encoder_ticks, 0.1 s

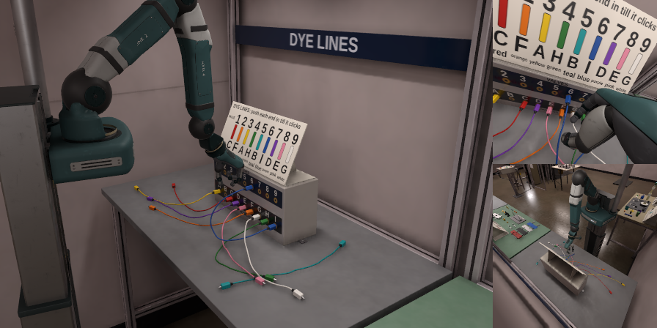R joints -17 45 133 -29 32, 455 151 188, -11 30 -95, 98 -15 -16, 12, tips 15 28 124, 15 66 126, 6 43 75. Torso joints 904. Base. Camera 27 -1151 737, 34 88 -34, 93 -36 -1
1857,2556,3561,1716,2410,12,15,28,124,15,66,126,6,43,75,904,0,0,2048

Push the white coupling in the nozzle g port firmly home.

1879,2577,3557,1703,2578,12,15,27,124,15,67,126,6,43,74,904,0,0,2048
